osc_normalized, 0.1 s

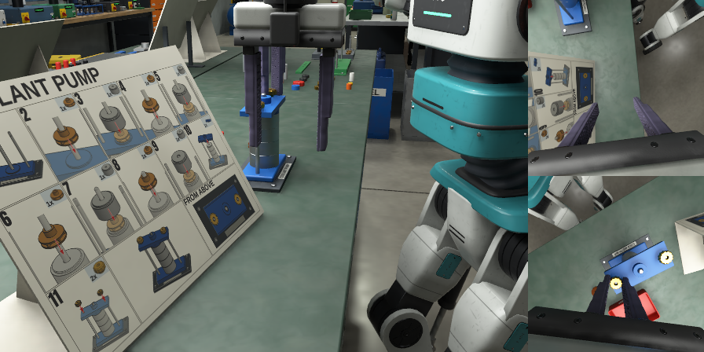R 424 -118 155, 0 0 -100, 86 51 0, 26. L 470 253 168, 0 0 -100, -92 38 0, 76. Base. Camera 614 889 363, -16 -92 -36, -98 17 0

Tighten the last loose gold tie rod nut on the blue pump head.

[-0.003, -0.002, 0.000, 0.000, 0.000, -0.326, 1.00, 0.000, 0.000, 0.000, 0.000, 0.000, 0.000, -0.19, 0.000, 0.000, 0.000]
